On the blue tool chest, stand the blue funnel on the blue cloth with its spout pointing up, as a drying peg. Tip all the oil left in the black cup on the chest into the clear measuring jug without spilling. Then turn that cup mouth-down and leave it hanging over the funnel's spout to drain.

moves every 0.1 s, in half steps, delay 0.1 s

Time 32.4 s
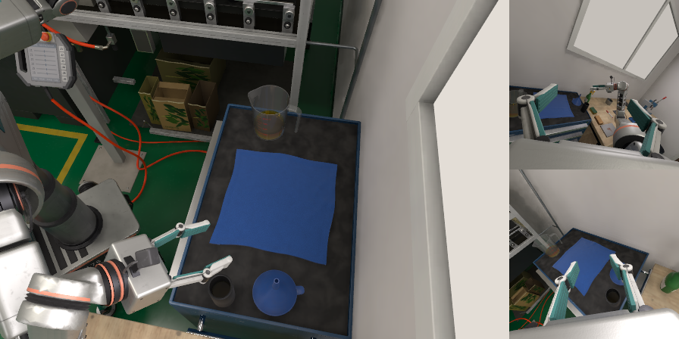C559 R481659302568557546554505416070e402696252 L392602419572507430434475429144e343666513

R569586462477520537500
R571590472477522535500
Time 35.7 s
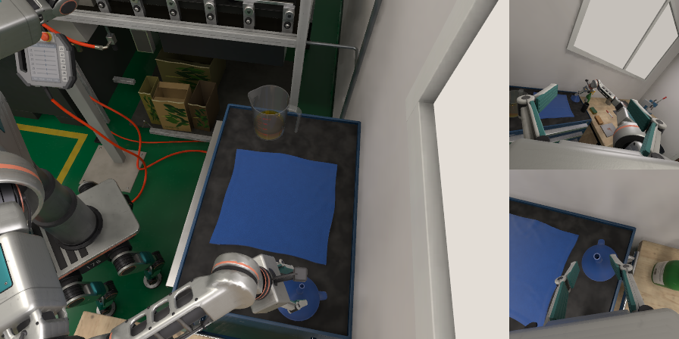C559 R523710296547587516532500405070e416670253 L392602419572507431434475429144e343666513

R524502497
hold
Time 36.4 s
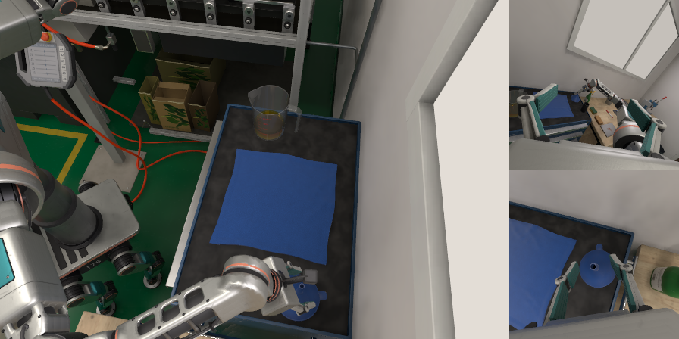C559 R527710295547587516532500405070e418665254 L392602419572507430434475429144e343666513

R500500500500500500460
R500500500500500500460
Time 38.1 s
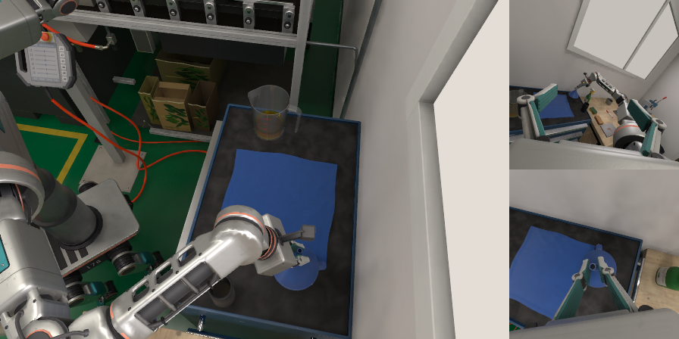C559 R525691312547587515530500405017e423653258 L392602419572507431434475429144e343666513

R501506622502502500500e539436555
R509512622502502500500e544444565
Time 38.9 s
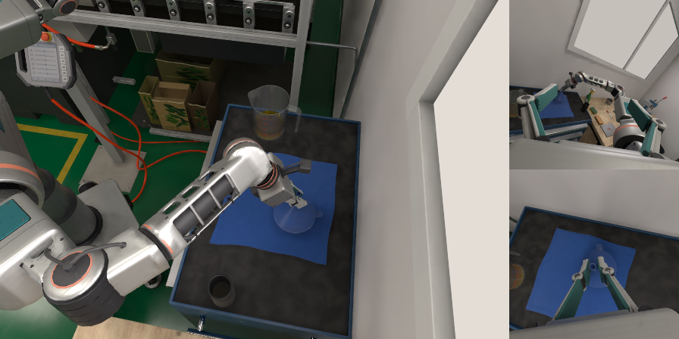C559 R528700349548587513527500404017e437635280 L392602419572507431434475429144e343666513

hold
hold
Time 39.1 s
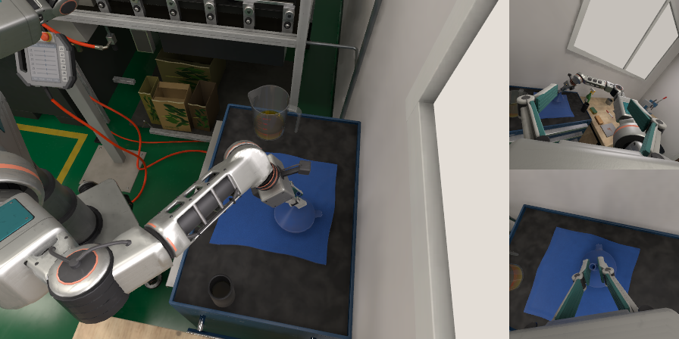C559 R528703350548587514528500404017e438636281 L392602419572507431434475429144e343666513

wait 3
R502500498
hold
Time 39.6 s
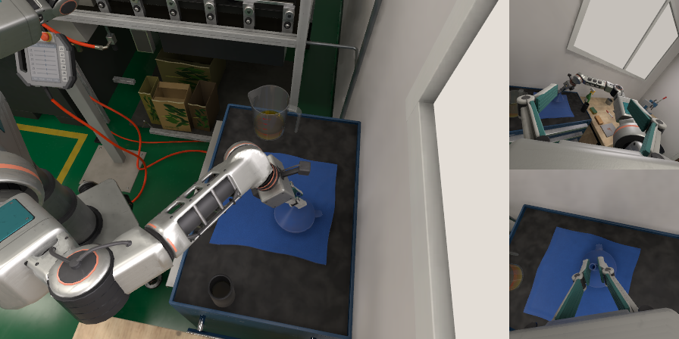C559 R528703350548587514528500404017e438636281 L392602419572507431434475429144e343666513

R500500498
R500500498
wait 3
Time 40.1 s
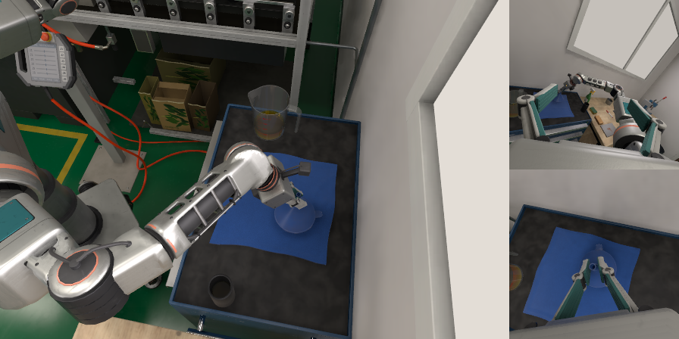C559 R528703350548587514528500404017e438636281 L392602419572507430434475429144e343666513

R500510500
R500518500500500502500
R500524500
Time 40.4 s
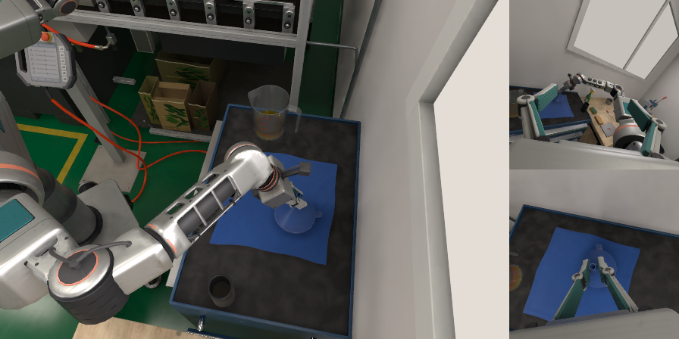C559 R528703350548587514527500404017e438637281 L392602419572507430434475429144e343666513

R502522500
R502520500
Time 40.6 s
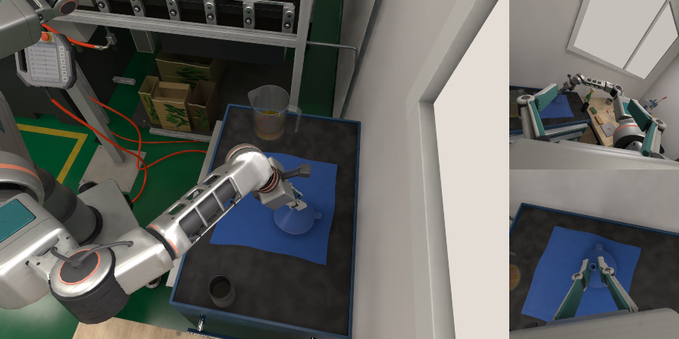C559 R528705350547587514527500404017e438637281 L392602419572507430434475429144e343666513

R500514500
R500508500
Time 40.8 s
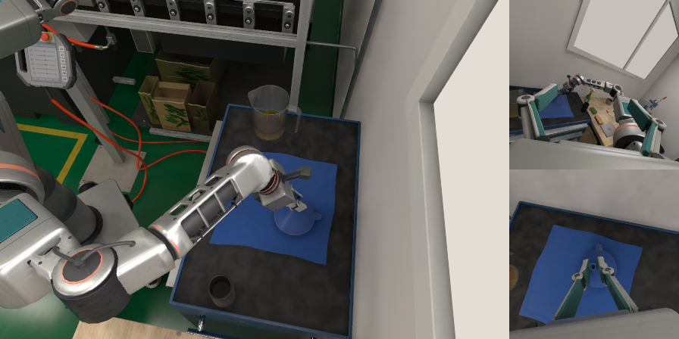C559 R528707350547587514527500404017e438638281 L392602419572507431434475429144e343666513

hold
R500502500
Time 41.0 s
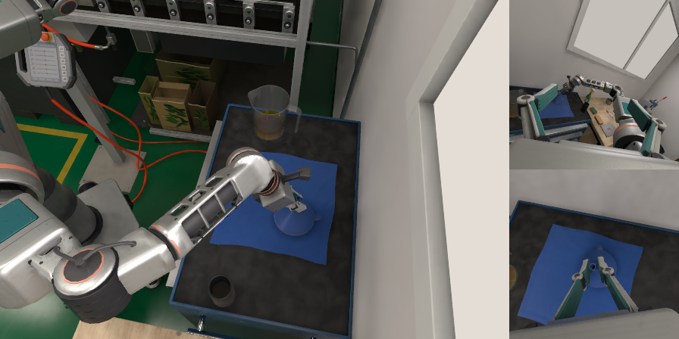C559 R528708350547587514527500404017e439638282 L392602419572507431434475429144e343666513

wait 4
R500500502
hold
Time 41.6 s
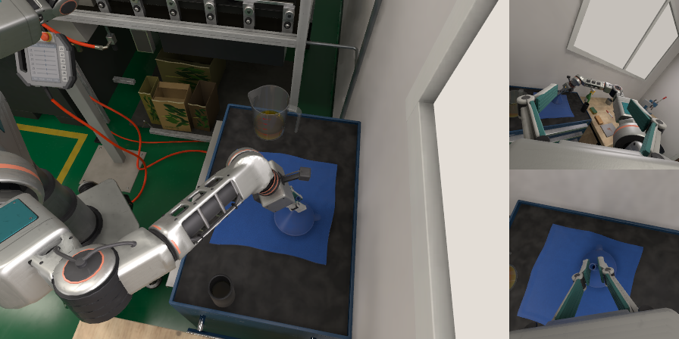C559 R528708350547587514528500404017e439638281 L392602419572507431434475429144e343666513

hold
hold
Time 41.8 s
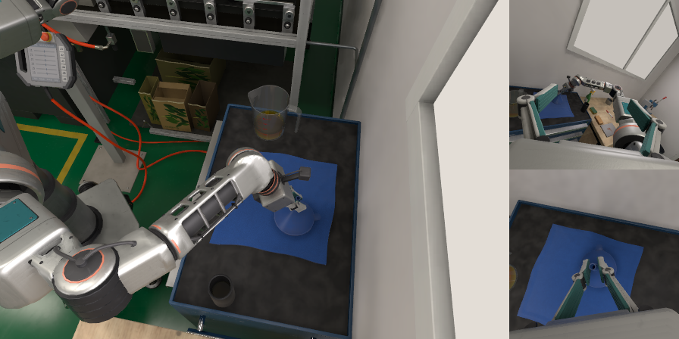C559 R528708350547587514528500404017e439638282 L392602419572507431434475429144e343666513

R500500500500500500540
R500500500500500500540
R500500500500500500540
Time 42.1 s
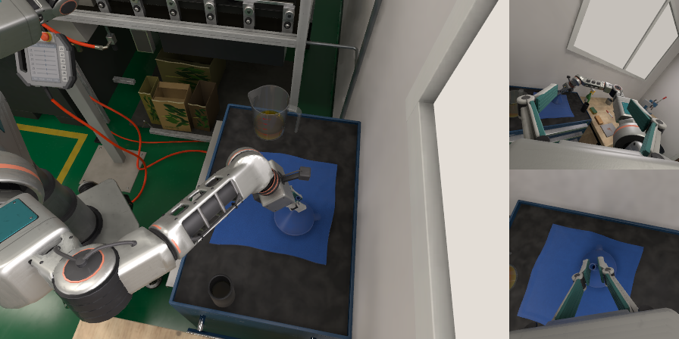C559 R528708350547587514527500404017e439638282 L392602419572507431434475429144e343666513

R500500500500500500540
R500500500500500500540
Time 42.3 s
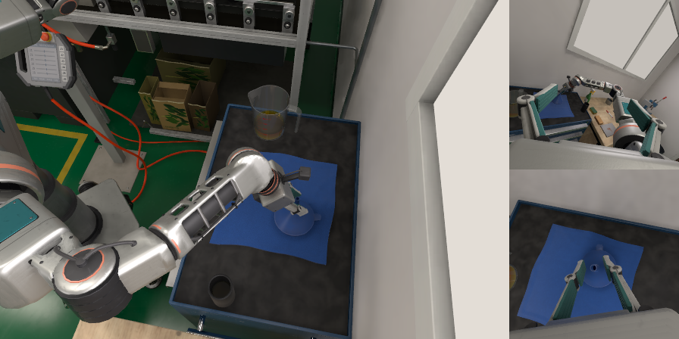C559 R528708350547587514527500404054e439638282 L392602419572507431434475429144e343666513

R500500500500500500540
R500500500500500500534
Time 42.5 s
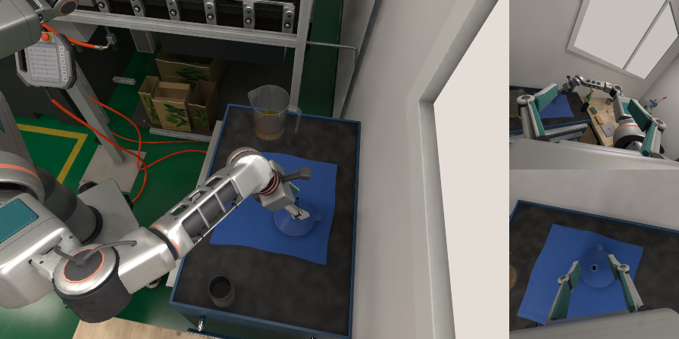C559 R528708350547587514527500404071e439638282 L392602419572507431434475429144e343666513

hold
R498498498
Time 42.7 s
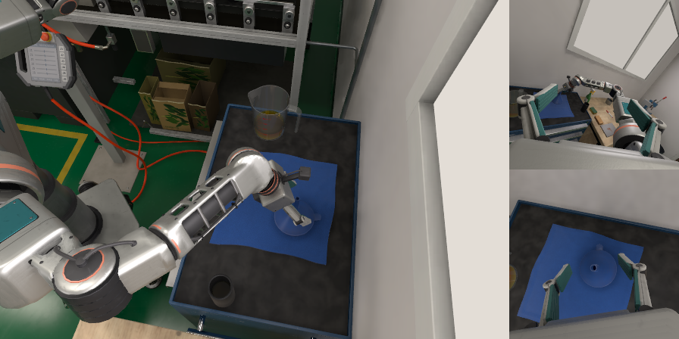C559 R528708350547587514527500404105e439638282 L392602419572507430434475429144e343666513

R484482490502498496500
R471464473504498490500e467520441
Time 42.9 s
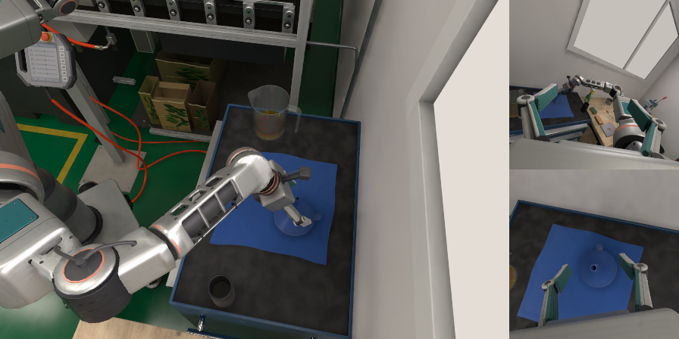C559 R528708350547587514528500404105e439638282 L392602419572507430434475429144e343666513

R453456447506496480500e440552399
R444462423509496474500
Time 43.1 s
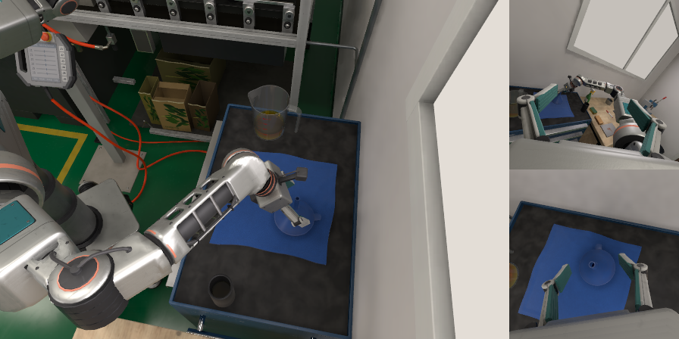C559 R526706348549586515528500404105e436639277 L392602419571507430434475429144e343666513

R444478413511494472500
R450492417511494472500
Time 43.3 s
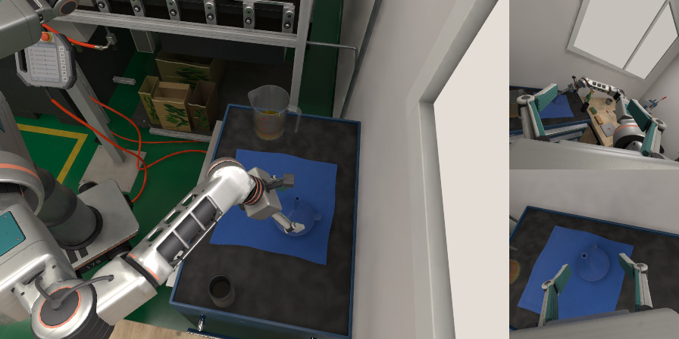C559 R521702342556581518530500404105e429646266 L392602419571507430434475429144e343666513

R456504421511494472500e400698428
R456508419511494470500e391700453
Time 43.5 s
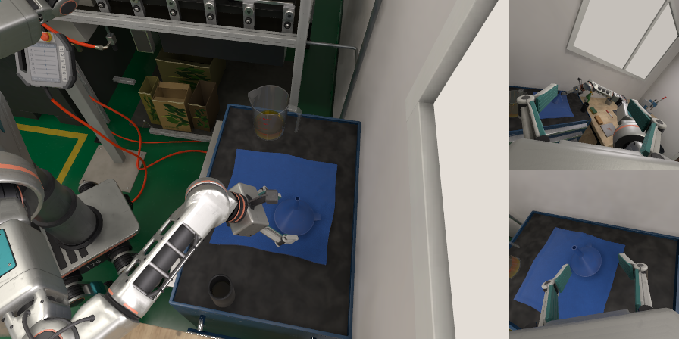C559 R516700334562575522532501405105e421660256 L392602419571507430434475429144e343666513

R452512415511494470500e375690471
R442514407511494468500e354670484
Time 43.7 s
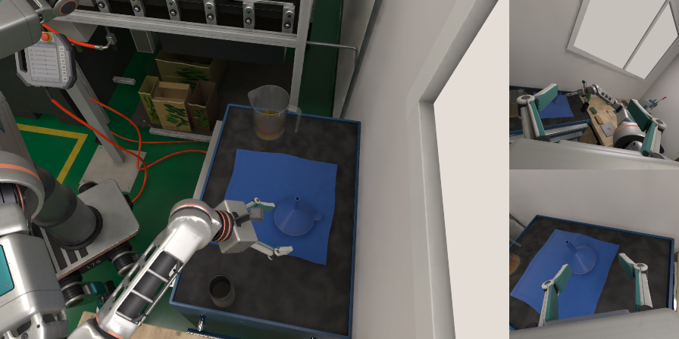C559 R511701325570567527535502406105e406687250 L392602419571507430434475429144e343666513

R430516402511494466500
R420516404513494464500
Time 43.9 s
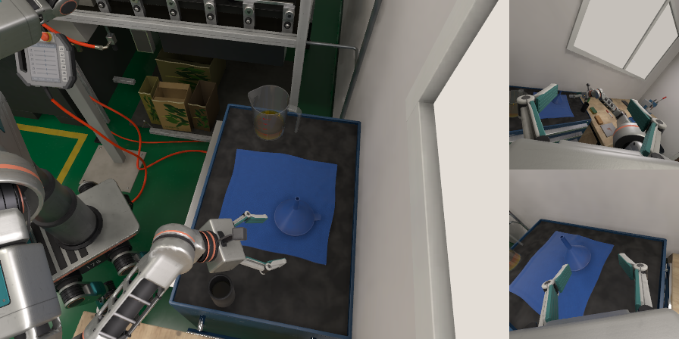C559 R508702319574561530536502407105e399694250 L392602419571507430434475429144e343666513

R412514412511494464500
R404514422511496468500
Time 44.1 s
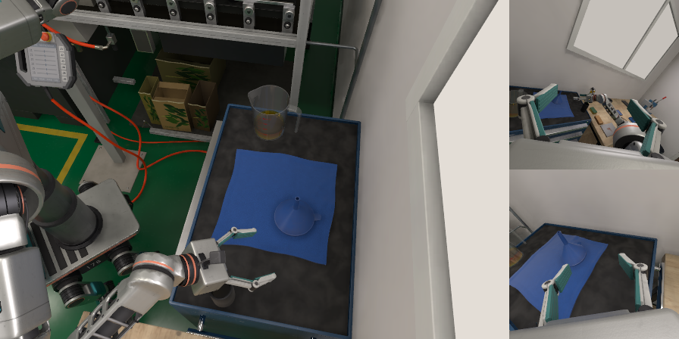C559 R501703311579551534538502408105e384707251 L392602419571507430434475429144e343666513

R398514429509496476500
R391516437504498484500
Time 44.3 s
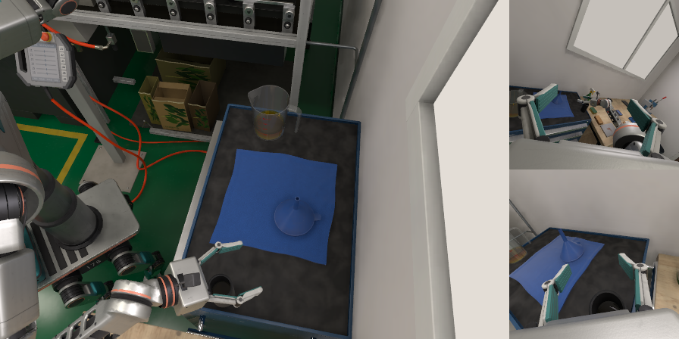C559 R492704304583541537540501408105e368717254 L392602419571507430434475429144e343666513

R391516443502498492500
R397518451
